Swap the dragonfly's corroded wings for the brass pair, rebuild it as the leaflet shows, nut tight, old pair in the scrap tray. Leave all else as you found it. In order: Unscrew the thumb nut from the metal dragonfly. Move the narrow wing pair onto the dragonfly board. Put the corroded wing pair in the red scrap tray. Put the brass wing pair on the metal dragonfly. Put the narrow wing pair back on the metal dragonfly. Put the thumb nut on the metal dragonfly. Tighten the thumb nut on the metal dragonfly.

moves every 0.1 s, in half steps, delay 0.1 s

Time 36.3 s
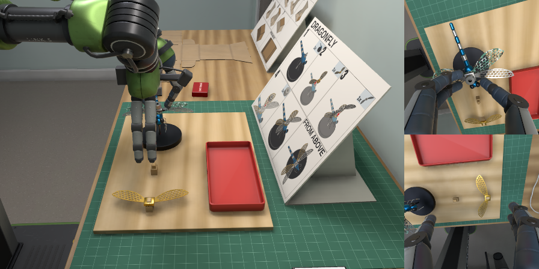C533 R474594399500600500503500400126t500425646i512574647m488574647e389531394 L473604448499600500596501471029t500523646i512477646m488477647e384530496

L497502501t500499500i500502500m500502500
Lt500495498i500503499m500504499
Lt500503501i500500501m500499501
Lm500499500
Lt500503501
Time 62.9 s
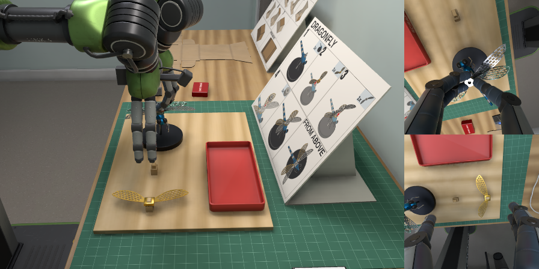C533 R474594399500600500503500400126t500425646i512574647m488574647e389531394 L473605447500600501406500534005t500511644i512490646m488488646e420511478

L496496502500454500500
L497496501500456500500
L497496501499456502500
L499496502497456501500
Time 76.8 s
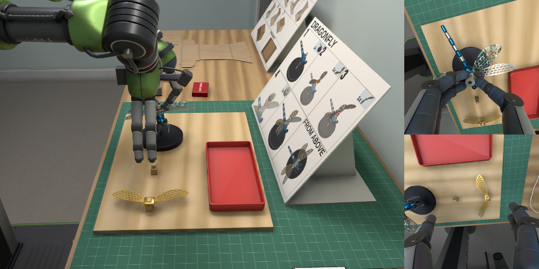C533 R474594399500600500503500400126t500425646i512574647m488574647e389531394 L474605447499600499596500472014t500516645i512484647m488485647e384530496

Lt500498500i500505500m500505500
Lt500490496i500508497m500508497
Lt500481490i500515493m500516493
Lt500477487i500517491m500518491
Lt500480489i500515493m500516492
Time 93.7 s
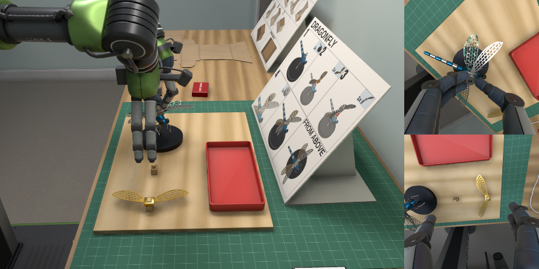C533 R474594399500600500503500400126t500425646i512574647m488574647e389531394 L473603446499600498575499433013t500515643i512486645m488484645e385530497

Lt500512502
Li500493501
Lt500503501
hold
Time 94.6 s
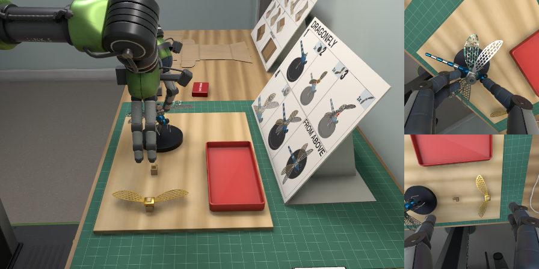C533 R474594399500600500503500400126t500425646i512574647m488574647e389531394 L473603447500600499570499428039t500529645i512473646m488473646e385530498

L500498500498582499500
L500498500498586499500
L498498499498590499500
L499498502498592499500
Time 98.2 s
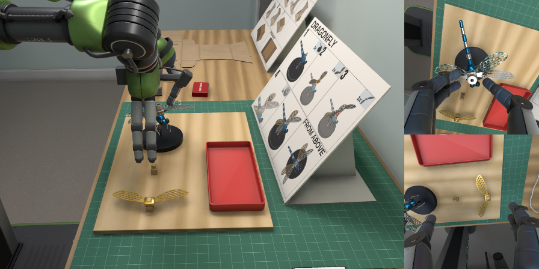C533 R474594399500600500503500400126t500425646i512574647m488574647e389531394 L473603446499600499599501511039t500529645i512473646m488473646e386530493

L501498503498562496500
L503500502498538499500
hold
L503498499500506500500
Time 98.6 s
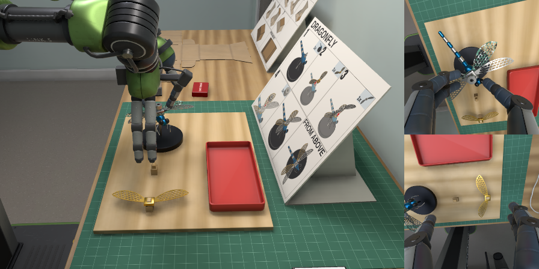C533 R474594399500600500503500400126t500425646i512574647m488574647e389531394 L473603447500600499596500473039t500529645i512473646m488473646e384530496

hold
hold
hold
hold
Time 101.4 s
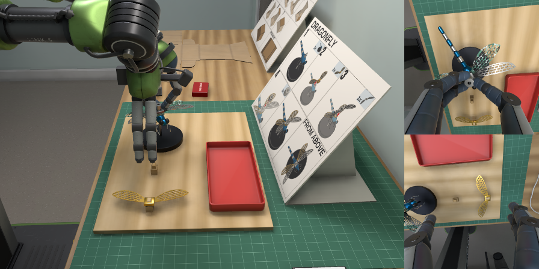C533 R474594399500600500503500400126t500425646i512574647m488574647e389531394 L474605446499600498599500488006t500511644i512489646m488488646e385530495

L497496501501456498500
L497496501500456500500
L499496502500456500500
L498496503500456500500
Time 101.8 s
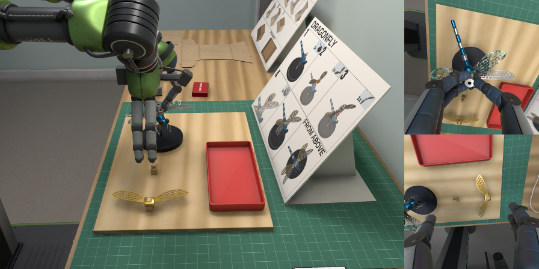C533 R474594399500600500503500400126t500425646i512574647m488574647e389531394 L474605447500600498599500513005t500511644i512490646m488488646e387529493

L497496501500456500500
L497496501500456500500
L499496502500456500500t500476487i500518491m500521490
L499496502501454498500
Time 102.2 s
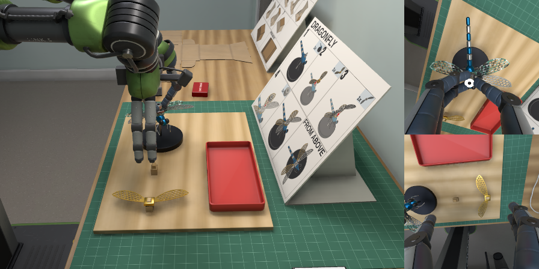C533 R474594399500600500503500400126t500425646i512574647m488574647e389531394 L474605447500600498593500538005t500511644i512490646m488488646e389529491

L499496502500454500500
L497496501500454500500
L499496502500454500500
L499496502500454500500
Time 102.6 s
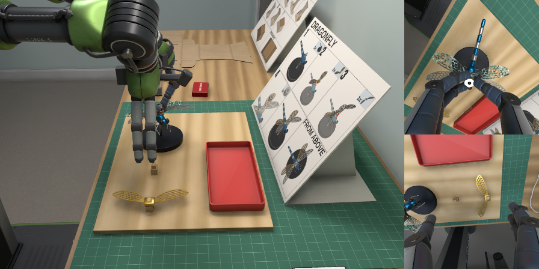C533 R474594399500600500503500400126t500425646i512574647m488574647e389531394 L474605447501600498579500561005t500511644i512490646m488488646e392527488

L499496502500454500500
L497496501500454500500
L497496501500454500500t500477488
L499496502500454500500
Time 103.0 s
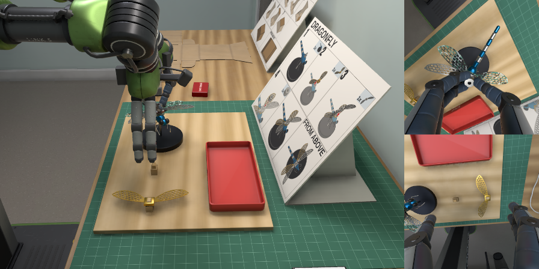C533 R474594399500600500503500400126t500425646i512574647m488574647e389531394 L473605447501600498560501580005t500511644i512490646m488488646e396525484

L499496502502454501500
L499496502502454501500
L499494502500454500500
L497494501500454500500
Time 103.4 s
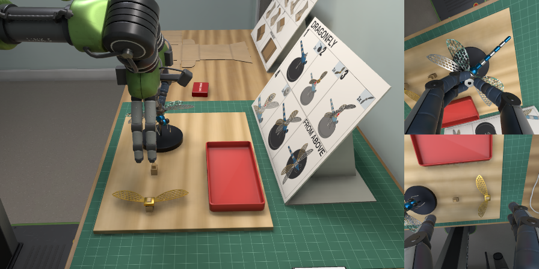C533 R474594399500600500503500400126t500425646i512574647m488574647e389531394 L473605447501600499537500593005t500511644i512490646m488488646e400523481

L497496501500454500500
L500494500500454500500
L500494500500454500500
L498494499500454500500
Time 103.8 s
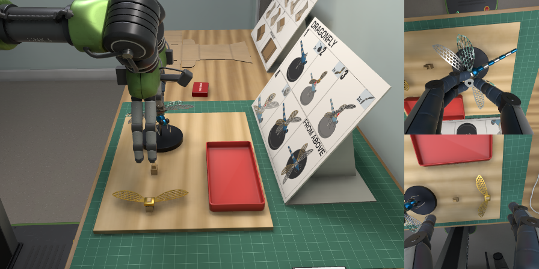C533 R474594399500600500503500400126t500425646i512574647m488574647e389531394 L473605447502600500511500599005t500511644i512490646m488488646e404520479

L497496501500454500500
L497496501500456500500
L499494502500456500500
L499494502499456502500t500478488i500517492m500520490
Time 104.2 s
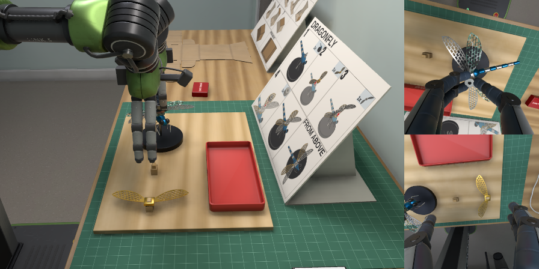C533 R474594399500600500503500400126t500425646i512574647m488574647e389531394 L473605447502600500485500599005t500511644i512490646m488488646e409517476

L499496502499456502500
L497496501497456501500
L497494501498456499500
L497494501498456499500
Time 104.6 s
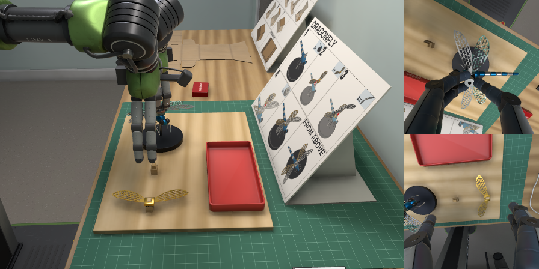C533 R474594399500600500503500400126t500425646i512574647m488574647e389531394 L473605447501600501460500592005t500511644i512490646m488488646e413514475

L497494501500458500500
L497496501500458500500
L497496501499458502500
L497494501499460502500
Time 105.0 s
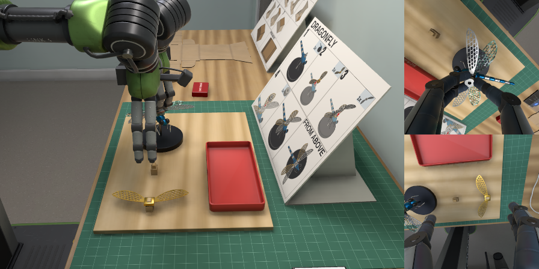C533 R474594399500600500503500400126t500425646i512574647m488574647e389531394 L473605447502600501439500579005t500511644i512490646m488488646e416512475

L499494502499472502500
hold
hold
hold
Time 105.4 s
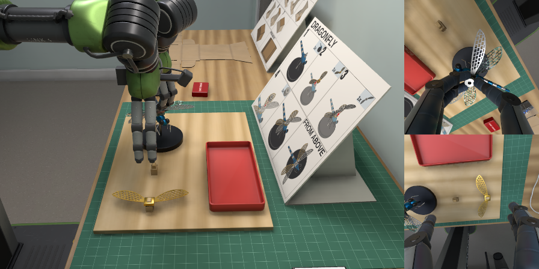C533 R474594399500600500503500400126t500425646i512574647m488574647e389531394 L473605447501600501426500567005t500511644i512490646m488488646e419510475

L497496501498486499500
L497496501498474499500m500521489
L497496501500462500500
L497496501500460500500
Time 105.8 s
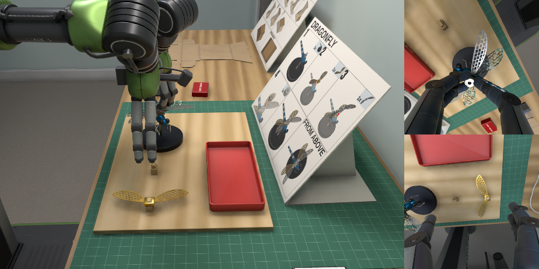C533 R474594399500600500503500400126t500425646i512574647m488574647e389531394 L473605447501600501421500562005t500511644i512490646m488488646e419510475

L499494502500458500500
L499494502500458500500
L499494502500456500500
L499494502500456500500
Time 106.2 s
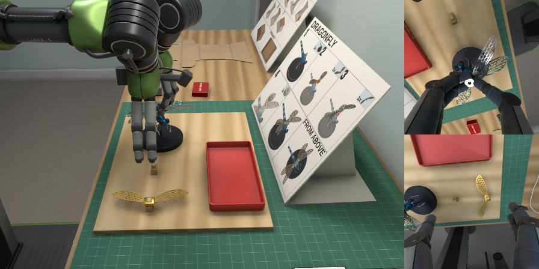C533 R474594399500600500503500400126t500425646i512574647m488574647e389531394 L473605446501600501409500542005t500511644i512490646m488488646e420510477

L499494502498456499500
L499496502498456499500
L497496501500456500500
L499494502500456500500
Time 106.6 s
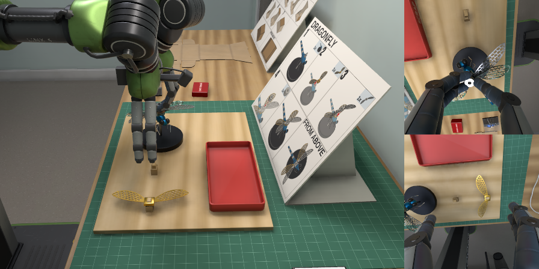C533 R474594399500600500503500400126t500425646i512574647m488574647e389531394 L473605446501600501402500517005t500511644i512490646m488488646e420511479

L499494502500454500500
L499496502498454499500
L499496502498454499500
L497496501498454499500
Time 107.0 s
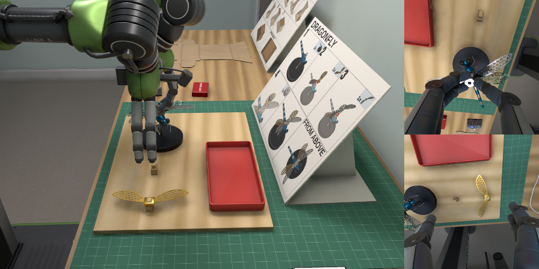C533 R474594399500600500503500400126t500425646i512574647m488574647e389531394 L473604446500600502400500491005t500511644i512490646m488488646e419513481

L499496502500454500500
L499496502499454502500
L499494502499454502500
L499496502498454499500
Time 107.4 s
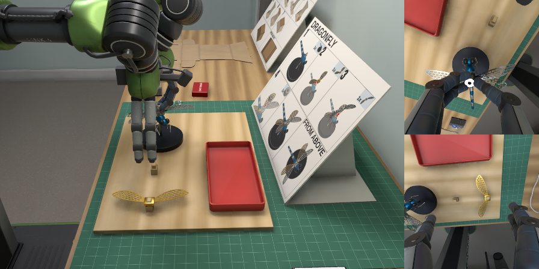C533 R474594399500600500503500400126t500425646i512574647m488574647e389531394 L473605446500600502406500465005t500511644i512490646m488488646e416515484

L499496502498452499500
L499496502498452499500
L498496503500452500500
L499496502500454500500
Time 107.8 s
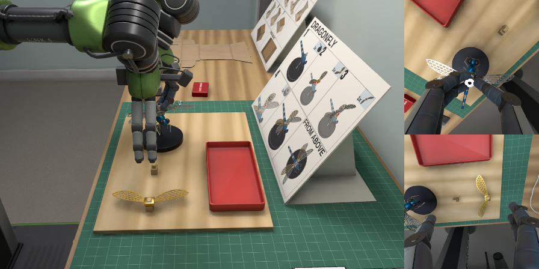C533 R474594399500600500503500400126t500425646i512574647m488574647e389531394 L473605446499600501419500441005t500511644i512490646m488488646e412519487

L501496503500454500500
L501494503498454499500
L501496503498452499500
L499496502498452499500
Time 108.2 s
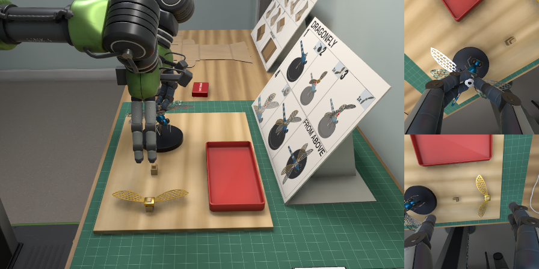C533 R474594399500600500503500400126t500425646i512574647m488574647e389531394 L473604446498600501438500421005t500511644i512490646m488488646e408521490

L499496502500452500500
L499496502500454500500
L499496502500454500500
L499496502499454497500
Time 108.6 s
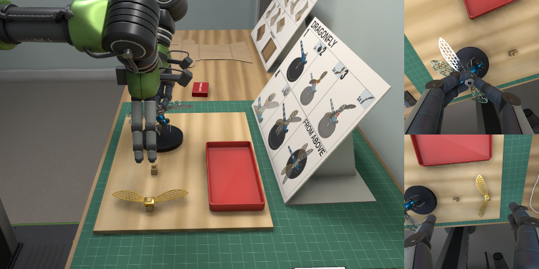C533 R474594399500600500503500400126t500425646i512574647m488574647e389531394 L473605446498600500462499407005t500511644i512490646m488488646e403524492

L498496503499454497500
L498496503499454497500
L498496503500454500500
L499496502500454500500
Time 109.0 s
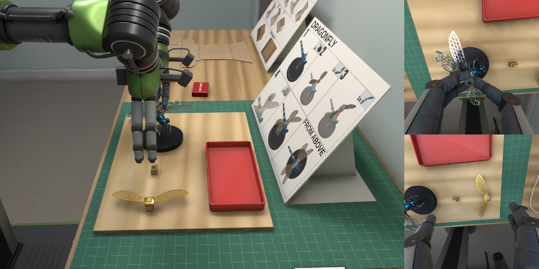C533 R474594399500600500503500400126t500425646i512574647m488574647e389531394 L473604446499600500488500401005t500511644i512490646m488488646e398526494

L499496502500454500500
L499496502498456499500
L499496502498456499500
L499496502498456499500
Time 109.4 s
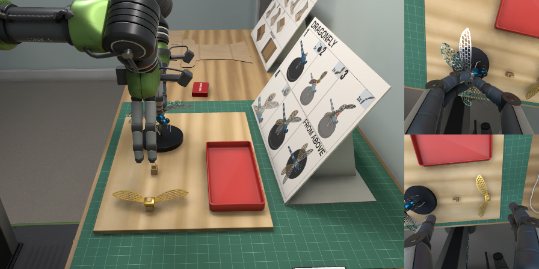C533 R474594399500600500503500400126t500425646i512574647m488574647e389531394 L473604446499600499515500401005t500511644i512491646m488488646e394528496

L499496502500456500500
L499496502500456500500t500480490i500514493m500520490
L499496502500456500500t500479489i500515493m500521489
L501496503500456500500t500481491i500513494m500519490
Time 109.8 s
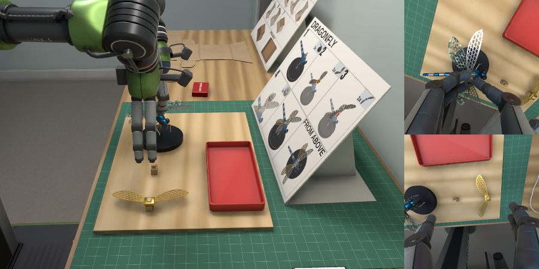C533 R474594399500600500503500400126t500425646i512574647m488574647e389531394 L474604446499600499540499408005t500511644i512490646m488488646e390529497

L499496502500458500500t500485493i500510495m500516492
L499496502500458500500
L499496502499460497500i500510496
L499496502499462497500t500484493
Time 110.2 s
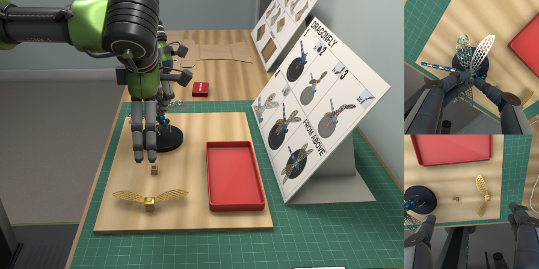C533 R474594399500600500503500400126t500425646i512574647m488574647e389531394 L474604446499600499561500421006t500512645i512490646m488488646e387530497

L499496502499472497500
hold
hold
L499496502500500500500
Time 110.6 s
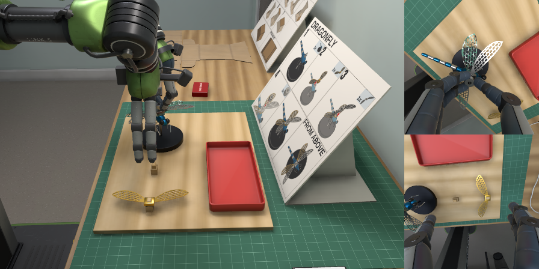C533 R474594399500600500503500400126t500425646i512574647m488574647e389531394 L474604446500600498574499433006t500512645i512490646m488488646e385530497

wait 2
Lt500492497i500506498m500509497
Lt500500499i500501500m500501500
Lt500501500i500499500m500499500
Lt500503500i500497500m500498500
Lt500503500i500496499m500497499
Lt500508500i500491500m500492500
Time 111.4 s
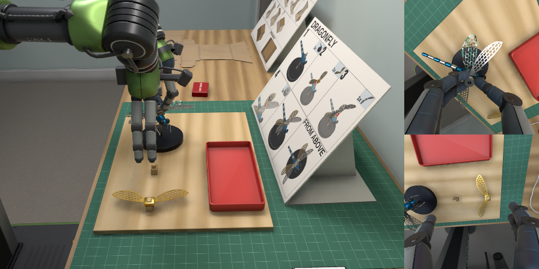C533 R474594399500600500503500400126t500425646i512574647m488574647e389531394 L474604446500600498574499433011t500514645i512488646m488485647e386530497

Lt500513501i500483500m500485500
Lt500512500m500484499
Lt500508500i500492500m500493500
Lm500499500
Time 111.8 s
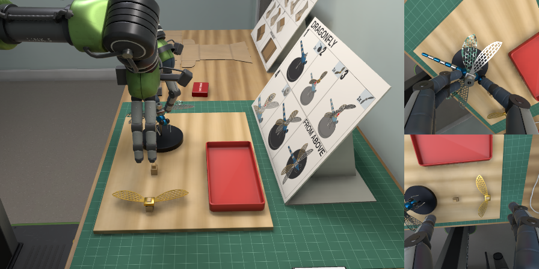C533 R474594399500600500503500400126t500425646i512574647m488574647e389531394 L474604446500600498574499433038t500527645i512473646m488471646e386530497

L494498501
L493496503
L492494505500512500500
L493494503500536500500
